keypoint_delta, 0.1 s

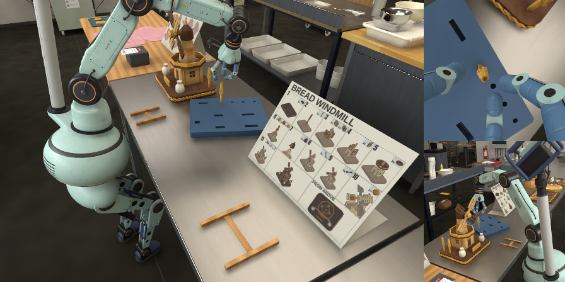R 51 533 1139, -18 95 27, 83 0 56, 30, tips 0 -41 147, 12 7 147, -12 7 147. Base. Camera 690, 0 61 79, 100 0 0

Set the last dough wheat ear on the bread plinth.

R502520502509500506491500494t500505500i496497500m505497500 B500500500
